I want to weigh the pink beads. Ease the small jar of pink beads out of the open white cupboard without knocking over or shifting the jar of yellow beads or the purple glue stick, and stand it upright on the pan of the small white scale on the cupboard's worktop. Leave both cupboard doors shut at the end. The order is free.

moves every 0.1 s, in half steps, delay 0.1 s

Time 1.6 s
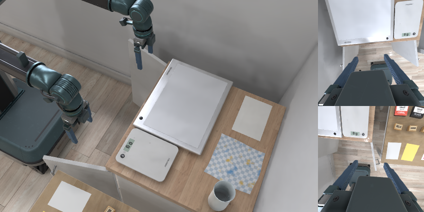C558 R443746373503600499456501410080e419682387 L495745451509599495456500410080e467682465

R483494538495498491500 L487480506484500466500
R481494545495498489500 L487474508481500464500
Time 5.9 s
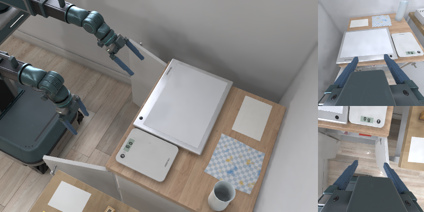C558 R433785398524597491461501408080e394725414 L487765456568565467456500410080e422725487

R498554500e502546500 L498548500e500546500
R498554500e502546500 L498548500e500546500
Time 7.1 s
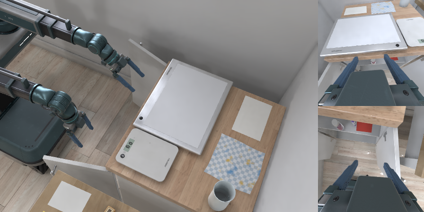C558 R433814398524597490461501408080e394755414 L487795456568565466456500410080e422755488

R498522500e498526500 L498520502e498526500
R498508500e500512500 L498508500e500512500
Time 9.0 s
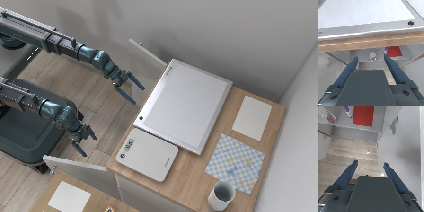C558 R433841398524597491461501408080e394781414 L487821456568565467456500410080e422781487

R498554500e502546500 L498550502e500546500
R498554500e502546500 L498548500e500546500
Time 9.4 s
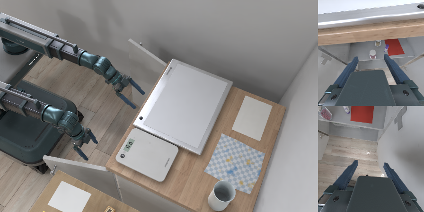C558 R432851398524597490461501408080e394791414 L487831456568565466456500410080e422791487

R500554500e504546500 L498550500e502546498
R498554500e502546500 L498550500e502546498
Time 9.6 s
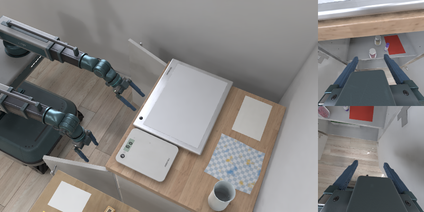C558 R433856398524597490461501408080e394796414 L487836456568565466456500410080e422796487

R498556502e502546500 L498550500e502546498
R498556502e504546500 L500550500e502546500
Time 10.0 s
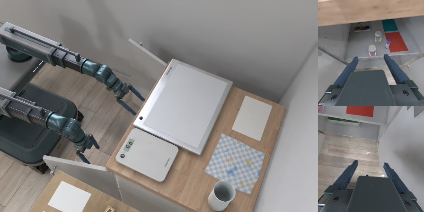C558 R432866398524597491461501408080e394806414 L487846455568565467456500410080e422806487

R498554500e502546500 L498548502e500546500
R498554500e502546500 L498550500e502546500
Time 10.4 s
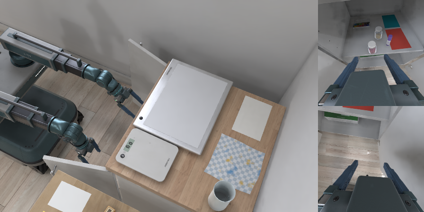C558 R432876398524597490461501408080e394816414 L487856456568565466456500410080e422816487

R500554500e502546500 L498548500e500546500
R500556500e504546500 L498550500e502546498
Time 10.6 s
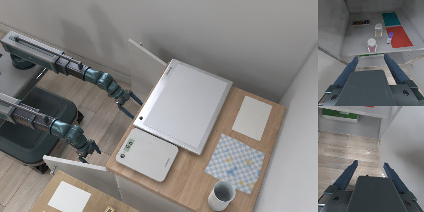C558 R433881398524597490461501408080e394821414 L487861456568565467456500410080e422821487

R498554500e502546500 L500550500e502546500
R498556500e502546500 L500550500e502546500
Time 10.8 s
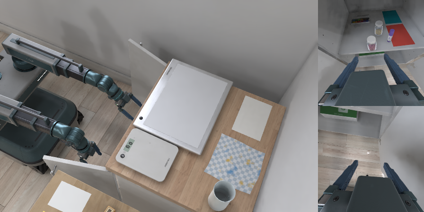C558 R433886398524597491461501408080e395826414 L487866456568565467456500410080e422826487

R498556500e502546500 L498550502e500546500
R500554500e502546500 L498548502e500546500
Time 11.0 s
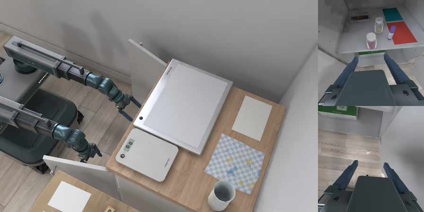C558 R432891398524597491461501408080e395831414 L487871456568565467456500410080e422831487

R500554500e502546500 L498548500e500546500
R498554502e502546500 L500548500e502546498
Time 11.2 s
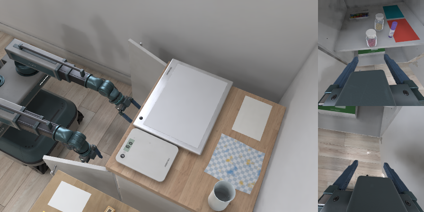C558 R433896398524597490461501408080e395836414 L487876456568565466456500410080e422836487

R498554502e500546500 L500548500e502546498
R500554500e502546500 L500548500e502546500
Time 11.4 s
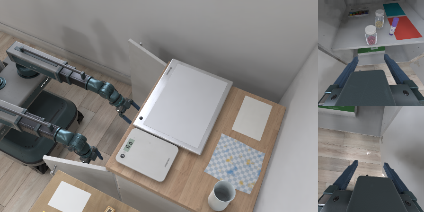C558 R432901398524597490461501408080e394841414 L487881456568565466456500410080e422841487

R500550500e500546500 L498546500e500546500
R498546500e496546500 L498540500e496546500
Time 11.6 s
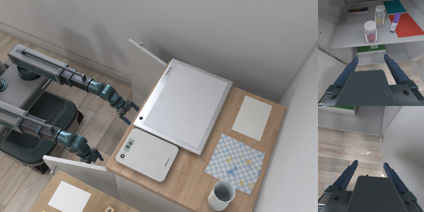C558 R433906398524597490461501408080e394846414 L487886456568565466456500410080e422846487

R498536500e496540502 L498532500e496540500
R500526500e498530500 L500524500e498530500
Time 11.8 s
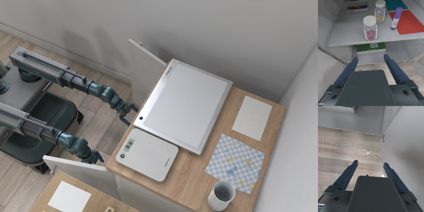C558 R432911398525596490461501408080e394851414 L487891456569564466456500410080e422851488

R500514500e502518500 L500514500e500518500
R500506500e502510500 L500506500e500510500
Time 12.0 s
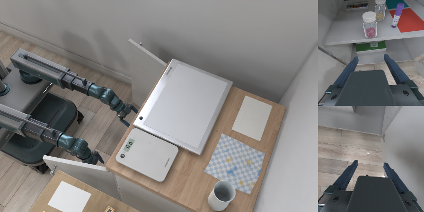C558 R432913398525596490461501408080e394853414 L487893456569564466456500410080e422853488

hold
hold
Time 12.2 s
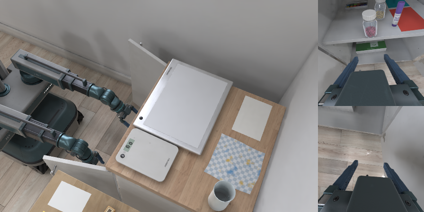C558 R432914398525596490461501408080e394853414 L487894456569564466456500410080e422853488

L515498492
L530498482
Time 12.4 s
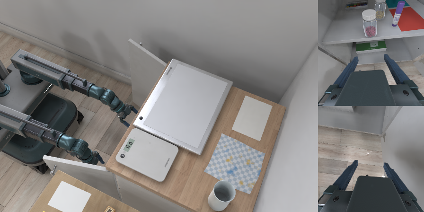C558 R433914398525596490461501408080e394853414 L487894456569564466456500410080e423853487

L543498476
L545498476
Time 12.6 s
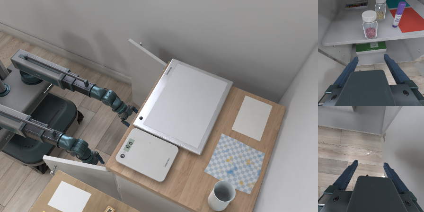C558 R433914398525596490461501408080e394853414 L491894453569564466456500410080e427853485

L544498478
L536496481
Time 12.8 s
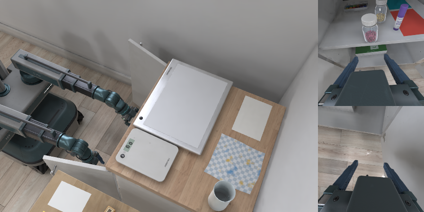C558 R433914398525596490461501408080e394853414 L496894451569564466456500410080e432853482

L519496490
L506496497
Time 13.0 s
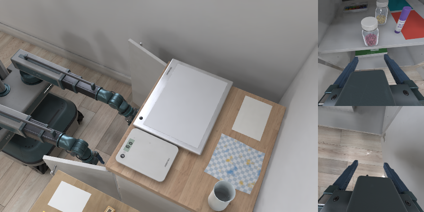C558 R433914398525596490461501408080e394853414 L500894449569564466456500410080e435853481

hold
hold
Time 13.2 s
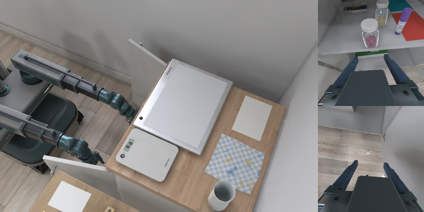C558 R432914398525596490461501408080e394853414 L500894449569564466456500410080e435853481

hold
hold
L502498500
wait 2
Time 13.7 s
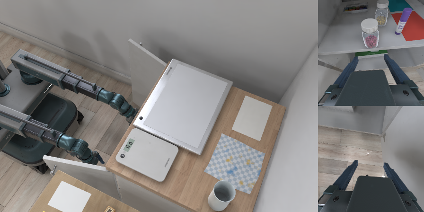C558 R432914398525596490461501408080e394853414 L500894449569564466456500410080e435853481

hold
L515496490
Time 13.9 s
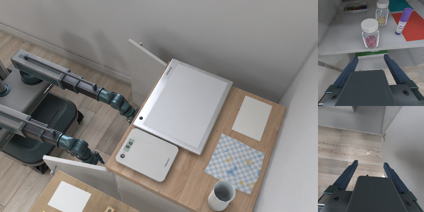C558 R433914398525596490461501408080e394853414 L500894449569564466456500410080e435853481

L530496480
L543498475
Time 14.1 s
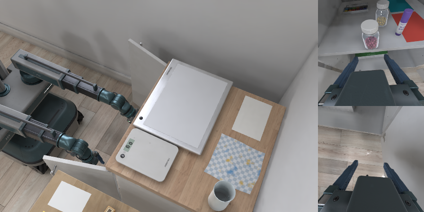C558 R433914398525596490461501408080e394853414 L503894447569564466456500410080e438853479

L549498472
L553496469
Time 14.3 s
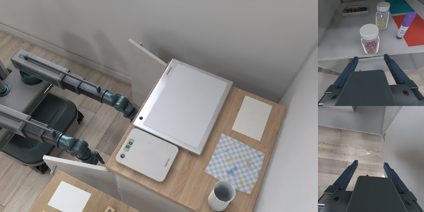C558 R433914398525596490461501408080e394853414 L508894444569564466456500410080e443853476

L549496470
L543496476
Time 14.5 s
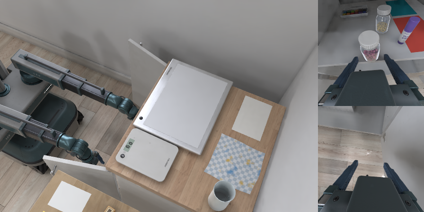C558 R433914398525596490461501408080e394853414 L514894441569564466456500410080e449853473

L538496481
L531496486
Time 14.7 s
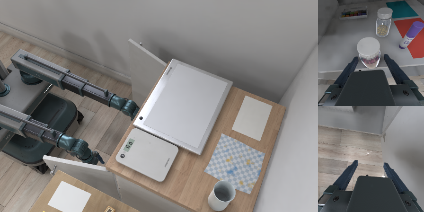C558 R433914398525596490461501408080e394853414 L518894439569564466456500410080e453853471

L521496491
L512496497
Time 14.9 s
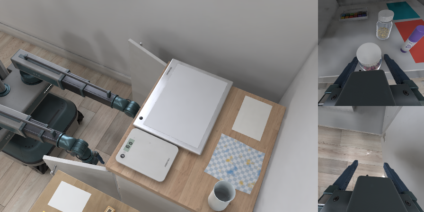C558 R433914398525596490461501408080e394853414 L520894437569564466456500410080e455853470

hold
hold
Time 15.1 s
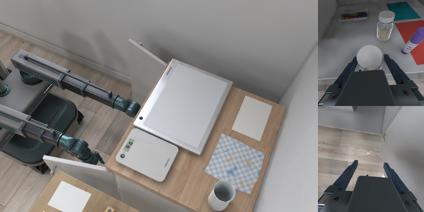C558 R432914398525596490461501408080e394853414 L521894437569564466456500410080e456853470

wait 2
L500496500500500500460
L500496500500500500460
L498498500500500500460
hold
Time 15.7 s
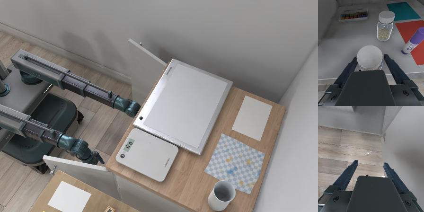C558 R433914398525596490461501408080e394853414 L521894437569564466456500410080e456853470

L498496500500500500460
L500496500500500500460
